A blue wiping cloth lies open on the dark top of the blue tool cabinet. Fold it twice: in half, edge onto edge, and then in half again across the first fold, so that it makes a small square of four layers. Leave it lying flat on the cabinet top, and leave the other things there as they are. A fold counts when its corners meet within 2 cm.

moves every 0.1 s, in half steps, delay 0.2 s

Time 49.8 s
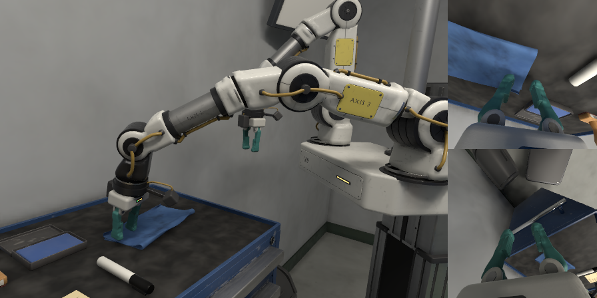C511 R521551496500600500555500417030e581447496 L450582405483598513461506408027e532500399

L504510500
hold
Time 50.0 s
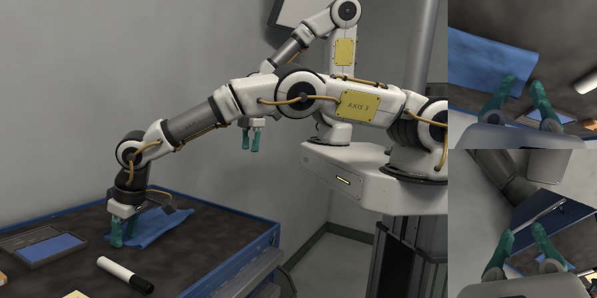C511 R521551496500600500555500417030e581447496 L450585405483598513461506408027e531503399

hold
L504506498501500497491
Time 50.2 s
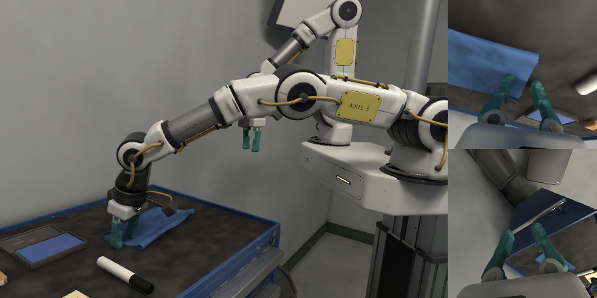C511 R521551496500600500555500417030e581447496 L450586405482597514460505408027e531503399

hold
hold
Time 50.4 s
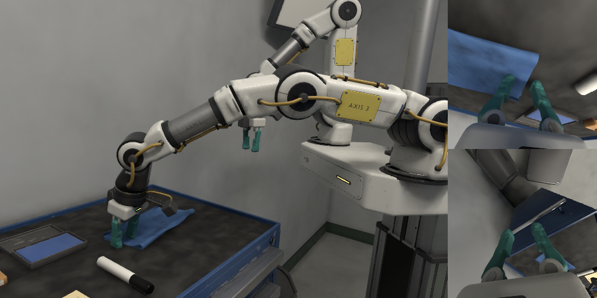C511 R521551496500600500555500417030e581447496 L450586405482598513460505408027e531503399

hold
L506504504500500500491
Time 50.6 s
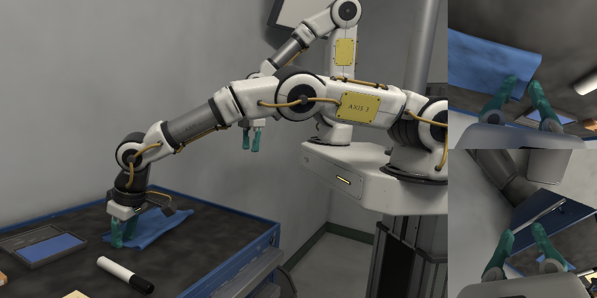C511 R521551496500600500555500417030e581447496 L450586405483598513460506408019e531504399

hold
L503504503
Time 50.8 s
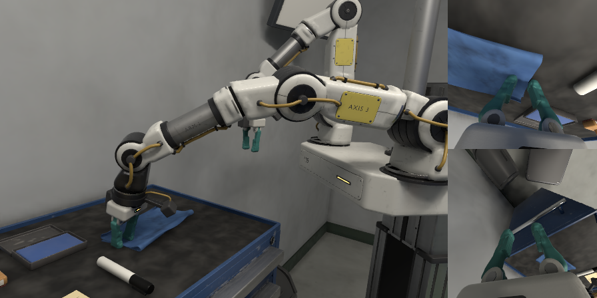C511 R521551496500600500555500417030e581447496 L450586405483598513460506408014e531504399

L503504501
hold
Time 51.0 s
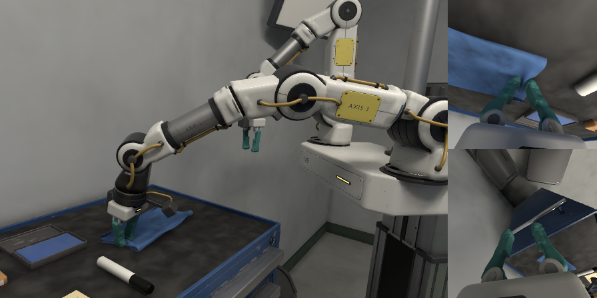C511 R521551496500600500555500417030e581447496 L450586405483598513460505408008e531504399

hold
hold
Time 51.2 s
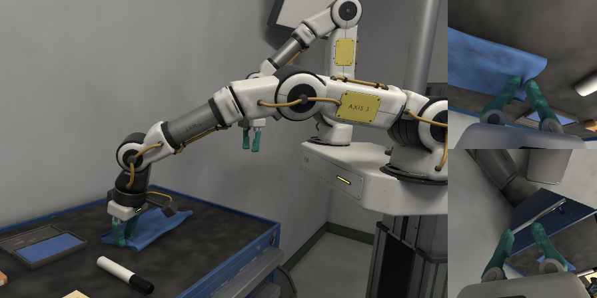C511 R521551496500600500555500417030e581447496 L450586405483598514460506408008e531504399

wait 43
L503504501500500500495
hold
hold
hold
hold
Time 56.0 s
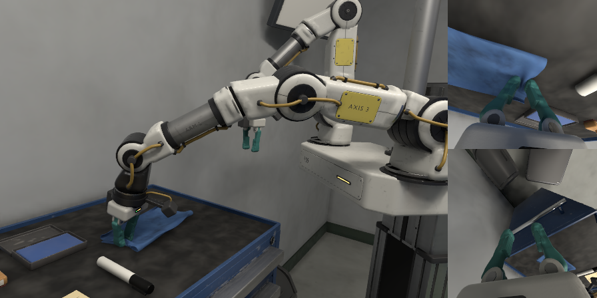C511 R521551496500600500555500417030e581447496 L450586405483598514460506408008e531504399

hold
hold
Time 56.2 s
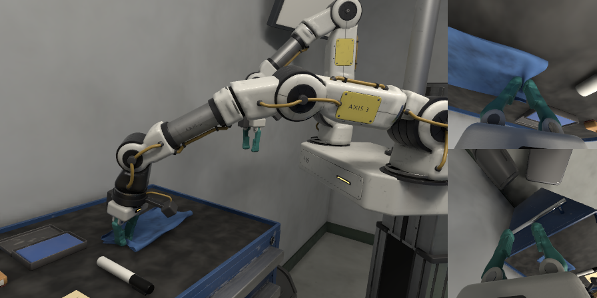C511 R521551496500600500555500417030e581447496 L450586405483598514460506408003e531504399

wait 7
L504484498496500500500
L504464500492500501500
L505442506489500505490
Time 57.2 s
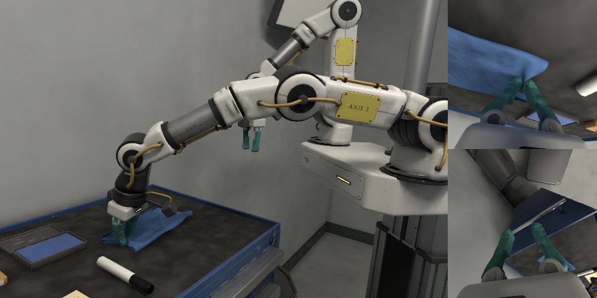C511 R521551496500600500555500417030e581447496 L450586406483598514460506408003e531504399

L509428511485500507500
L513424518484500507500
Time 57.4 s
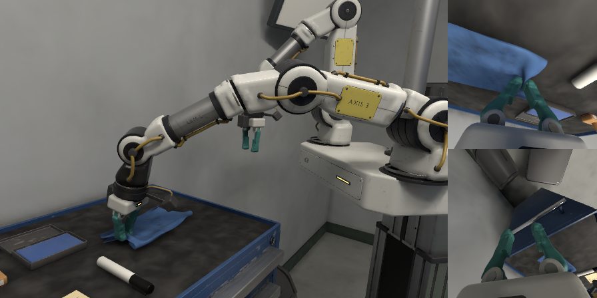C511 R521551496500600500555500417030e581447496 L450582405482598510460502408003e532501400

L514428527485500505500
L513442529486500504500
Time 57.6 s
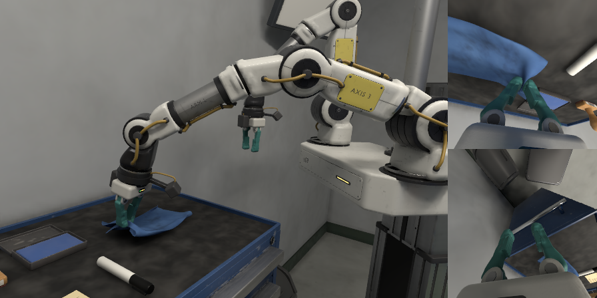C511 R521551496500600500555500417030e581447496 L451575407479598505460496408002e533494401

L513456525488500503500
L509476516
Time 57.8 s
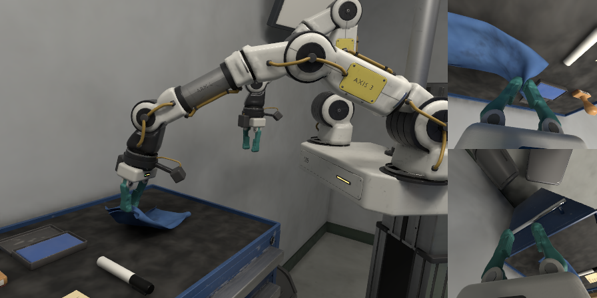C511 R521551496500600500555500417030e581447496 L452569409477597501460492409002e536487405

hold
hold
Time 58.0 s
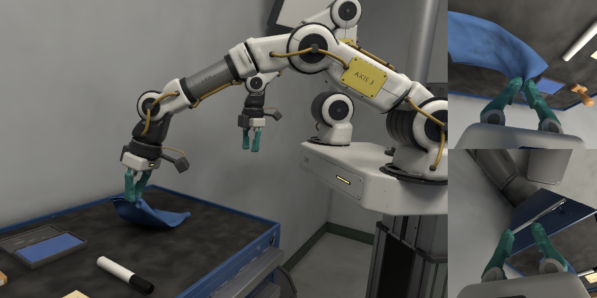C511 R521551496500600500555500417030e581447496 L453564412476597497460487409002e538484407

hold
hold
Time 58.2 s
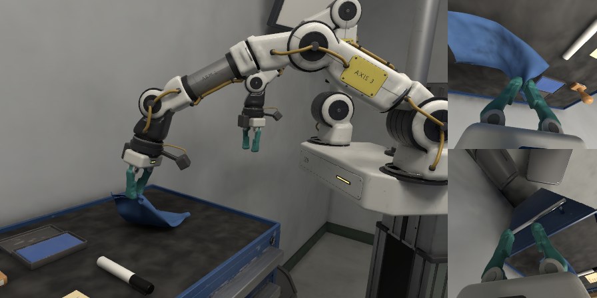C511 R521551496500600500555500417030e581447496 L453564413476597496460487409002e538483408

hold
L502498499
